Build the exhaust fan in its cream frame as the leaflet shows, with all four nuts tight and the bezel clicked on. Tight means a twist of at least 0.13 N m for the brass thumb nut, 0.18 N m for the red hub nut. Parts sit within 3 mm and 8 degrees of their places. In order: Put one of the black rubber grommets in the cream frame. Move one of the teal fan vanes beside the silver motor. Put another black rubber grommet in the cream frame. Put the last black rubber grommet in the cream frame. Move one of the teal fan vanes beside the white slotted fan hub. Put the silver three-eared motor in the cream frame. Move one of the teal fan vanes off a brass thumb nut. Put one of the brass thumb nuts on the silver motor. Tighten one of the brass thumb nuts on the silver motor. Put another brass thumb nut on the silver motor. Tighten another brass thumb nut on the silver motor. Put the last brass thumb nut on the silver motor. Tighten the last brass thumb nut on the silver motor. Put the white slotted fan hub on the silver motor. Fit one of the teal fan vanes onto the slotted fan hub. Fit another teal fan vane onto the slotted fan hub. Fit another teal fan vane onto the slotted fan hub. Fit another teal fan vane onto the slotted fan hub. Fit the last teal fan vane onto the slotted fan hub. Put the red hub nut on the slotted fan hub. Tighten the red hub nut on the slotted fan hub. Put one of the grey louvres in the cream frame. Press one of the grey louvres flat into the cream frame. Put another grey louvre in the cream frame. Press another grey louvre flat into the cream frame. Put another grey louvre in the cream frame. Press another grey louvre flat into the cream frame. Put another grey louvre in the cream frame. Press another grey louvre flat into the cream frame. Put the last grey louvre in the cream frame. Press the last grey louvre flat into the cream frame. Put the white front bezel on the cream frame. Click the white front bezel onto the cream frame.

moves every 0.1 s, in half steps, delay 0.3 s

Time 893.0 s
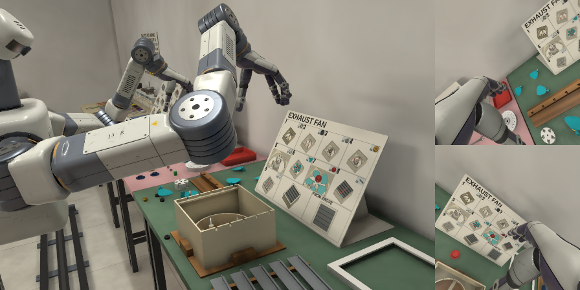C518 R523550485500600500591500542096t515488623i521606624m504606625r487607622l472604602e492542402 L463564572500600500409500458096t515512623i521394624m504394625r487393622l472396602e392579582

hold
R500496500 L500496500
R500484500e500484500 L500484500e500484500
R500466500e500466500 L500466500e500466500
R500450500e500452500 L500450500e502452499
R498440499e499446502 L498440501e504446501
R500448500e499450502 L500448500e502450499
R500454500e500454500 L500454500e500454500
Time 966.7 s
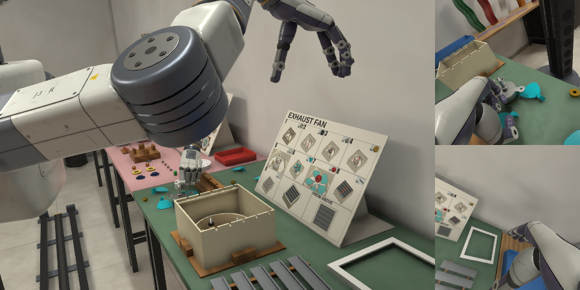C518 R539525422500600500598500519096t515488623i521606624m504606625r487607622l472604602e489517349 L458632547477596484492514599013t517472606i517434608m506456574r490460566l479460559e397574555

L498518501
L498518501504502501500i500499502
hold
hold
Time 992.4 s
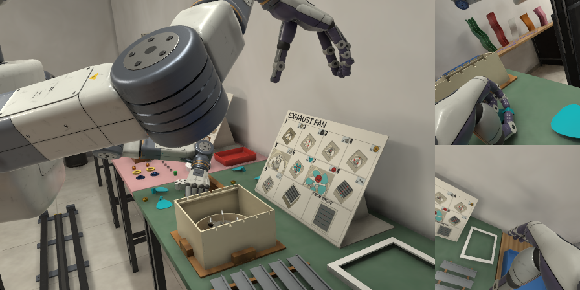C518 R539525422500600500598500519096t515488623i521606624m504606625r487607622l472604602e489517349 L465638522477589460493540592001t518466606i519445609m506455563r490457556l478459551e403585547

Lt500504500i499493500m500502507r500501505l501502505
Li499498500m500501507r500501503
Li499500500r500500502l500500502
Lt500501501m500499503r500499503l500499503
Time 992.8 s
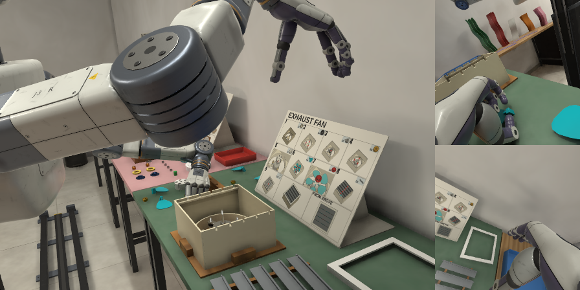C518 R539525421500600500598500519096t515488623i521606624m504606625r487607622l472604602e489517349 L465637522477589460493539592013t517473606i518434608m506456568r490459558l478461553e403585547

L498492501r500499504l500500504
L498474501m500500501l500500503
L501454502
L501440502t500499500r500501501
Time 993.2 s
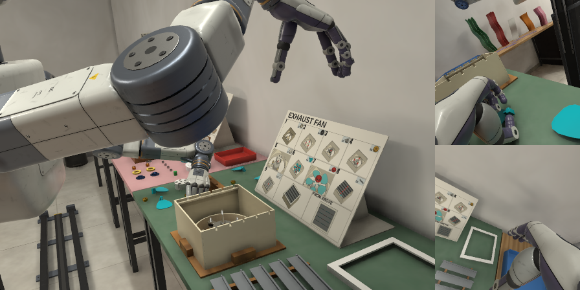C518 R539525421500600500598500519096t515488623i521606624m504606625r487607622l472604602e489517349 L465637522477589460493539592013t518472606i517433608m506457573r490458562l478461557e403585547

L500436500
L500444500
L500462500r500501501
hold
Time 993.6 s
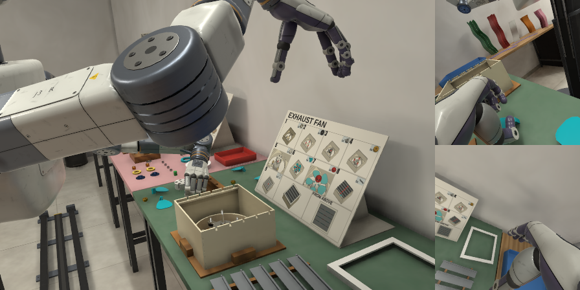C518 R539525422500600500598500519096t515488623i521606624m504606625r487607622l472604602e489517349 L465628522477589460493539592014t517473607i517433608m506457574r490459565l478461559e401582549

hold
L500500500
hold
hold
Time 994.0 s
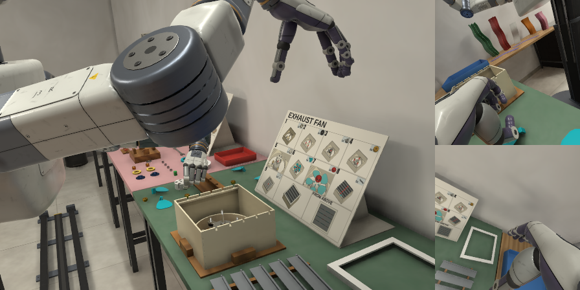C518 R539525422500600500598500519096t515488623i521606624m504606625r487607622l472604602e489517349 L465622522477589460493539592013t517472607i517433608m506457574r490460566l478461559e400580551

Lt500503504i500496506m499500504
Lt500513513i500484515m499498521
Lt500525517i503470516m498478542
Lt499533512i506468509m500445545
Lt500526504i505481502m501446528
Lt498514499i504494499m502464509
Lt498506499i502498500m501482500
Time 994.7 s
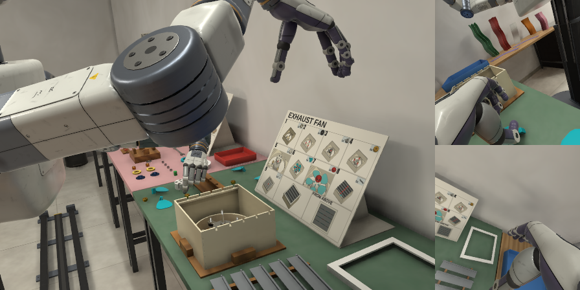C518 R539525422500600500598500519096t515488623i521606624m504606625r487607622l472604602e489517349 L465622522477589460493540592036t518485619i517416623m505454597r490460566l478461559e400580551

Li501497499
hold
hold
hold
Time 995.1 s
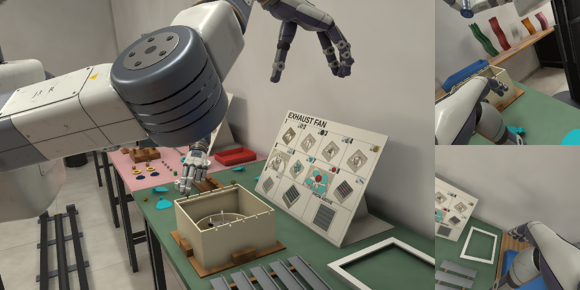C518 R539525422500600500598500519096t515488623i521606624m504606625r487607622l472604602e489517349 L465622522477589460493540592096t516511623i523397625m506399626r490460566l478461559e400580551

hold
L498490517507496496500t500486501i500514501m500510499
L495482538516494492500t500484501i500516501m500512499
L489492569529488484500t500486501i500514501m500512500
L484510591536484478500t500488500i500512500m500513500e443446535
L483524603542482477500t500486500i500512500m500513500
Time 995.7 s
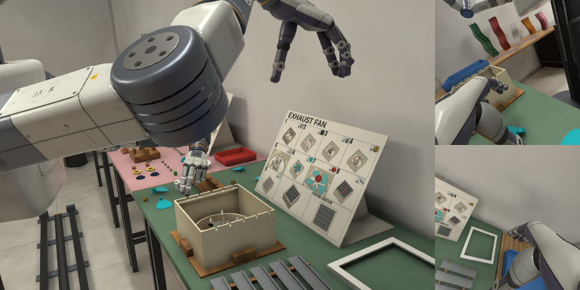C518 R539525421500600500598500519096t515488623i521606624m504606625r487607622l472604602e488517349 L465621523478589461493539592096t515509624i523398625m506396625r490460566l478461559e399579552

L486526599542484479500t500487500i500511500m500512500
L489532569531490484500t500489500i500512500m500512500
L494534539518494491500t500491500i500511500m500512500
L498526515t500493500i500505500m500511500
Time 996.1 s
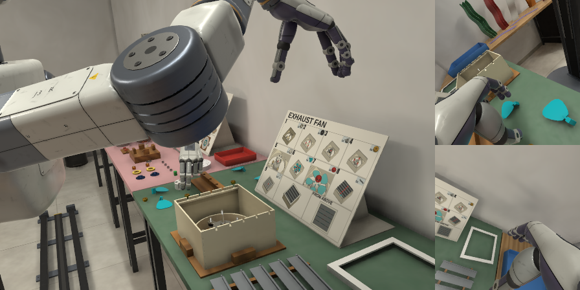C518 R539525422500600500598500519096t515488623i521606624m504606625r487607622l472604602e489517349 L463622540493598481487518598060t515490625i523417625m506414625r490460566l478461559e389570558

Lt500497500i500503500m500505500
Lt500501500m500499500
Lt500496499i500504499m500501499r500500499l501500499
Lt500500499i500501500m501500500r499500500l501500500
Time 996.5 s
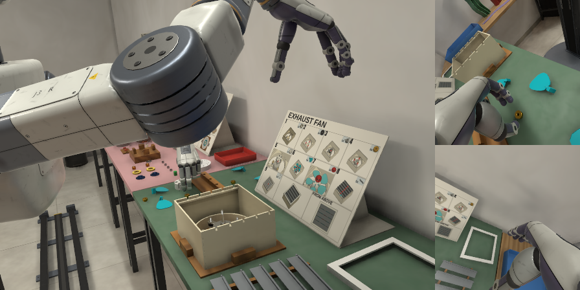C518 R539525421500600500598500519096t515488623i521606624m504606625r487607622l472604602e489517348 L462629550500600495483505598034t515478625i523430626m506428625r490460566l478461559e384567560

L499508498t500496499i500502500m500503500r500500499
L499522496501500498500t500493499i500503500m500504500r500500497l500500498
L498530494i500503499l501500497
L499530496t500502501i500498500m500499500r500500501l500500501
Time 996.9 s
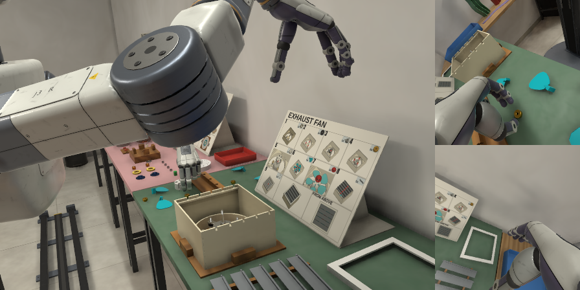C518 R539525421500600500598500519096t515488623i521606624m504606625r487607622l472604602e489517349 L462629550500600496483504598030t515475624i523432625m507430625r490460566l479461559e384567559

L499524498r500500502l500500502
L502520499m500498501
L502512499r500500501l500500501
L500506500
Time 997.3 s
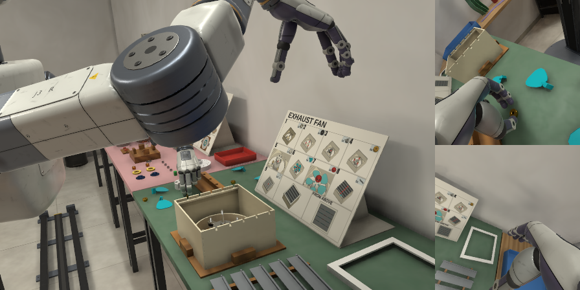C518 R539525422500600500598500519096t515488623i521606624m504606625r487607622l472604602e489517349 L462634549501600496483504598024t515472624i523433625m506432625r490460564l479461558e384569559

hold
hold
Lt500501500
Lt500495500i500504500m500506500
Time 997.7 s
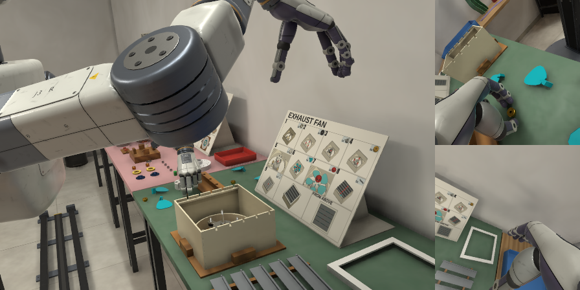C518 R539525421500600500598500519096t515488623i521606624m504606625r487607622l472604602e489517349 L462636549501600496483504598029t515475624i523432625m506431626r490460566l479461559e385570558

hold
Li500505500m500506500
Lt500495500i500505500m500506500
Lt500495500i500505500m500506500
Lt500495500i500505500m500506500
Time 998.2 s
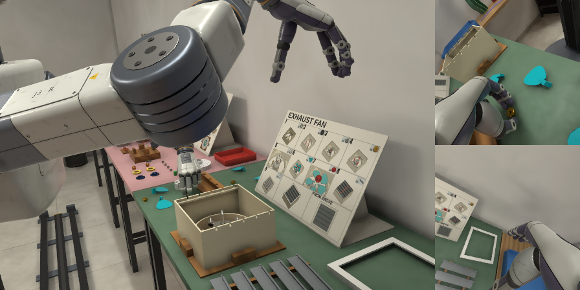C518 R539525422500600500598500519096t515488623i521606624m504606625r487607622l472604602e489517349 L462636549501600496483504598021t515472624i523435625m506436626r490460566l479461559e385570558

Lt500494500i500505500m500506500
Lt500499499i500505500m500501499
Lt500497499i500502500m500503499
Lt501492498i500502499m500504498r500500499
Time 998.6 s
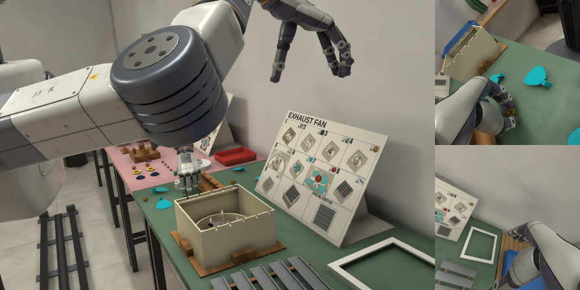C518 R539525421500600500598500519096t515488623i521606624m504606625r487607622l472604602e489517349 L462636549501600496483504598013t515469625i524441625m506442626r490460566l479461559e385570558

Lt501487497i499503499m500506498r500500497l500500498
Lt502484496i499505498m499507497l501500497
Lt501486496r500500497
Lr500500497l501499497
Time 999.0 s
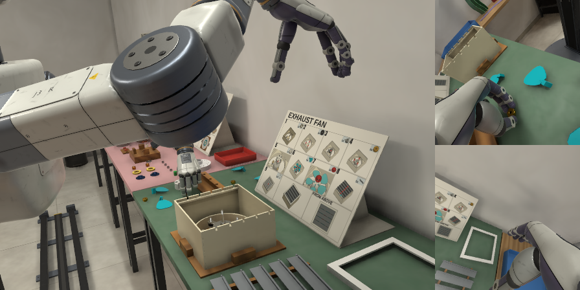C518 R539525421500600500598500519096t515488623i521606624m504606625r487607622l472604602e489517349 L462636549501600496483504598011t515468625i524443626m507443626r490460566l479461559e385570558

L500496500r500500497
L502488499r500500497l500500498
L506474492500496500500r500500497l500500498
L513462478500488500500
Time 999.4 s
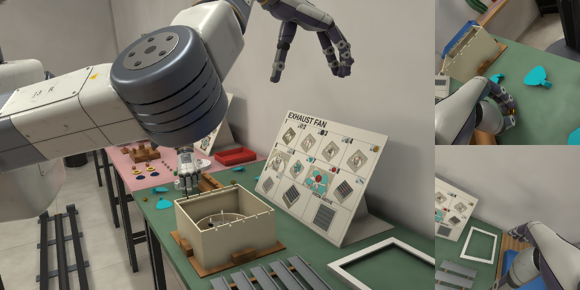C518 R539525421500600500598500519096t515488623i521606624m504606625r487607622l472604602e489517349 L462636549501600496483504598009t515467625i524443626m506443626r490460562l479460556e385570558

L524452459500476500500r500499498l500499498
L536444439498464501500
L543436427498456501500
L547432420498450501500r499499499l500499499e491468513
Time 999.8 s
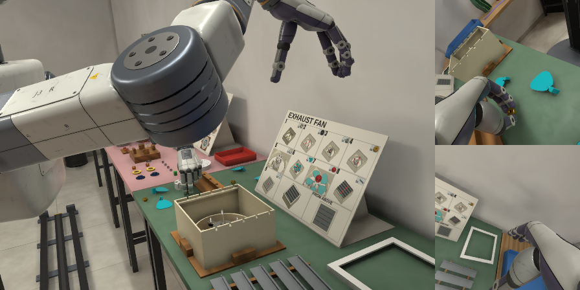C518 R539525422500600500598500519096t515488623i521606624m504606625r487607622l472604602e489517349 L463631547501600496478504597009t515466625i524442626m506443626r490460559l479460553e384568559

L547436418500450500500e499472511
L548440415499448498500e508484506
L552446412499448498500r500499499e518506499
L553454410498446499500e533526491
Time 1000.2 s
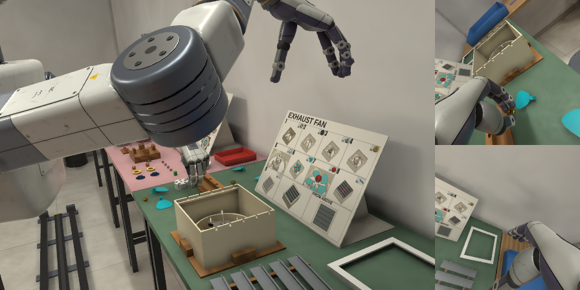C518 R539525422500600500598500519096t515488623i521606624m504606625r487607622l472604602e489517349 L472619532502600497450504587009t515466625i524442626m506443626r490459557l478459552e381564561

L556462405498444499500e550550479
L555472403498442501500
L557480402500440500500
L559488402500438500500
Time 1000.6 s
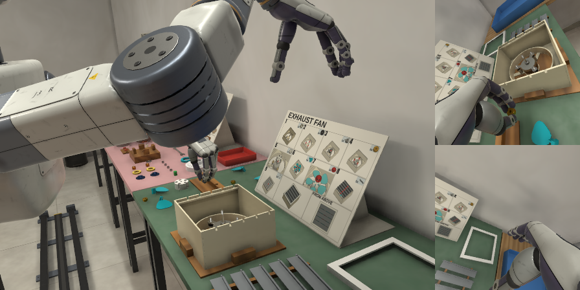C518 R539525422500600500598500519096t515488623i521606624m504606625r487607622l472604602e489517349 L482609515503600498423504564009t515466625i524442626m506443626r490458556l478458551e385564561

L559498402499440498500
L559508402499440498500
L552526412500446500500
L540554432500458500500t500488496i498506497r500499499l500500499
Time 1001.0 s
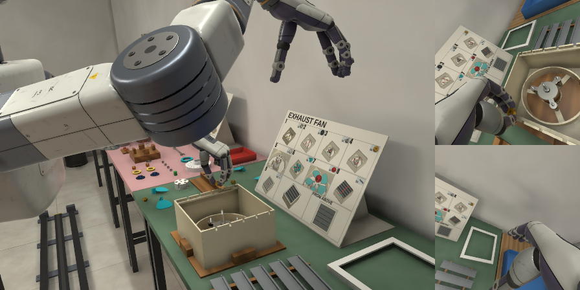C518 R539525422500600500598500519096t515488623i521606624m504606625r487607622l472604602e489517349 L493605496504600499404504529009t515466625i524442626m506443626r490458556l478459551e400579552

L522572459502474499500
L508568483502488499500
L501548498
hold
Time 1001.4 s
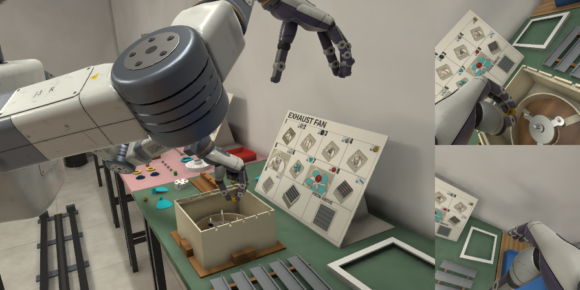C518 R539525421500600500598500519096t515488623i521606624m504606625r487607622l472604602e489517349 L502612481504600499400504497009t515467625i523442625m506443626r490457556l478458551e417593534

hold
L500500500
hold
hold
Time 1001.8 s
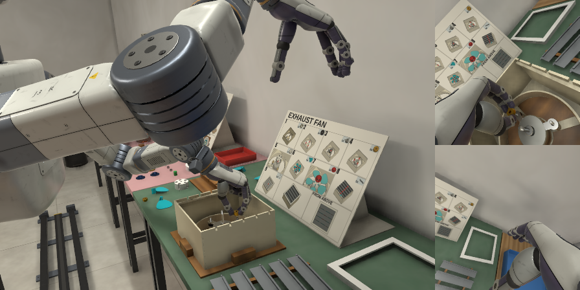C518 R539525422500600500598500519096t515488623i521606624m504606625r487607622l472604602e489517349 L503620480505600500400505494009t515467624i523443625m506443626r490457556l478458550e415597530

L500502500506500500500
L501504498511500501500
L503508495513500501500
L501510498511500501500
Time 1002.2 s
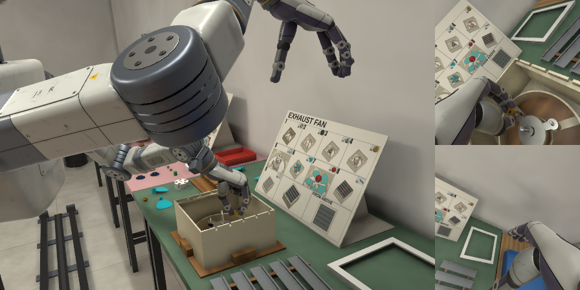C518 R539525422500600500598500519096t515488623i521606624m504606625r487607622l472604602e489517348 L503620480505600501400505494009t515467624i523443625m506443626r490457555l478458550e415597530

L500512500
L500510500
L500512500
L500512500
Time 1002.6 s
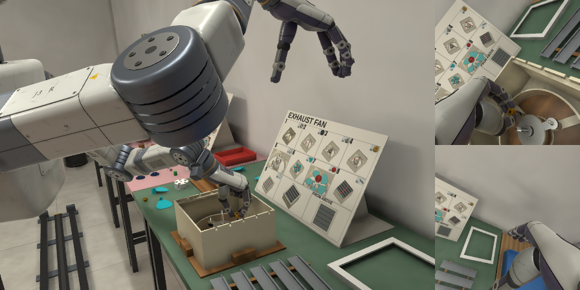C518 R539525421500600500598500519096t515488623i521606624m504606625r487607622l472604602e489517348 L503621479504600508400504494009t515467624i523443625m506443626r490457555l478458550e417597528

hold
L500504500
Lt499491497i500504499m500506497
hold
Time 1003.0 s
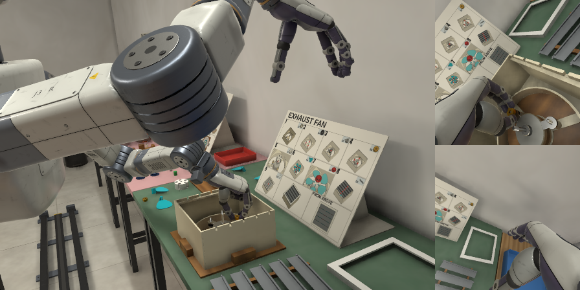C518 R539525422500600500598500519096t515488623i521606624m504606625r487607622l472604602e489517349 L503624480504600508400504494009t515467624i523442625m506443626r490457555l478458550e417598528

Lr500500501l501500501
L500502500498512501500t499491498
L498500501496534499500
L498500501498562499500t500490498
L498500501504590499500t500488497i499504499r500500499
L498500501508606498500t500487496i499505498m500507496
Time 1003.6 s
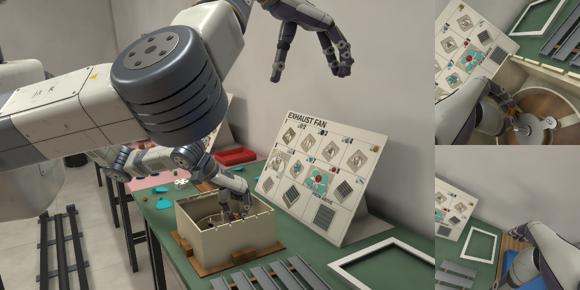C518 R539525421500600500598500519096t515488623i521606624m504606625r487607622l472604602e489517349 L503624480504600508400504496009t514467624i524443625m506444626r490457556l478459551e416597529

L498500501505606497500t500488496l500500499
L499500502502602499500e528434542
L501500504496598507500m500508497
L503500505493598512500
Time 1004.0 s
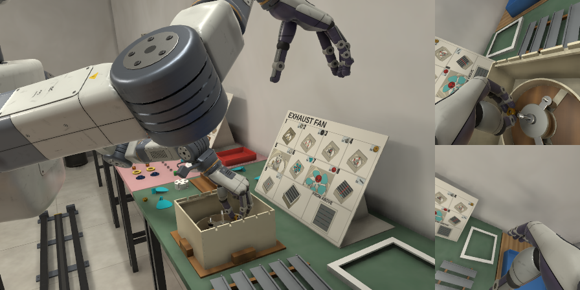C518 R539525422500600500598500519096t515488623i521606624m504606625r487607622l472604602e489517348 L503624480508599507412504548009t514466625i524443625m506443626r490457556l478458551e415588540

L505500503491604515500
L504500501495612514500
L504500499500616515500
L504500499502616514500e613464417
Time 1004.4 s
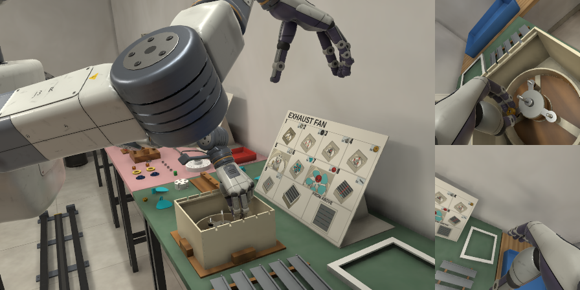C518 R539525421500600500598500519096t515488623i521606624m504606625r487607622l472604602e488517349 L503624480507600500461502592009t514466624i524443625m507443626r490457556l478458551e423578544

L502500499503584510500
L502498499502542506500
hold
hold
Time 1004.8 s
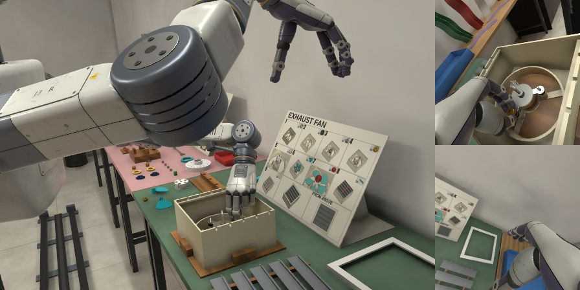C518 R539525422500600500598500519096t515488623i521606624m504606625r487607622l472604602e489517349 L503624480497600497534504594009t514466624i524443625m507443626r490457556l478458550e442574532

L500500500
L500500500502498499500t500493498i499504499m499505498
L500500500501490498500t500499500i500501500m500501500
L498500501499470496500t500502500i500498500m500498500
